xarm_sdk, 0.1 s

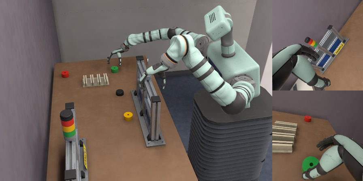R 619 -561 64, 24 43 -87, 87 -50 0, 71, tips 12 -2 105, 17 81 105, 3 81 106. L 557 330 464, 1 6 -100, -99 14 0, 59, tips 10 -4 104, 18 -76 105, 4 -75 105. Base. Camera 793 1277 1142, -14 -80 -58, -98 18 0
right.set_servo_cartesian([618.7, -561.4, 64.4, -179.8, -29.9, 60.2])
right.set_gripper_position(745)
right.move_thumb(12.4, -2.5, 104.6)
right.move_index(17.3, 81.0, 105.4)
right.move_middle(3.1, 80.7, 105.7)
left.set_servo_cartesian([557.3, 329.6, 464.4, 179.8, 3.6, -97.9])
left.set_gripper_position(624)
left.move_thumb(9.8, -3.7, 103.9)
left.move_index(17.7, -75.6, 105.1)
left.move_middle(4.0, -75.5, 104.8)
base.move(0.0, 0.0, 0.0)

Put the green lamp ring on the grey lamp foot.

right.set_servo_cartesian([618.5, -560.3, 60.8, -179.8, -29.9, 60.2])
right.set_gripper_position(750)
right.move_thumb(12.6, -2.9, 104.1)
right.move_middle(3.1, 80.9, 105.7)
left.set_servo_cartesian([557.2, 329.6, 464.4, 179.8, 3.6, -97.9])
left.set_gripper_position(622)
left.move_thumb(10.0, -3.2, 103.9)
left.move_index(17.5, -75.1, 105.6)
left.move_middle(3.9, -75.0, 104.9)
base.move(-0.1, -0.2, 0.0)
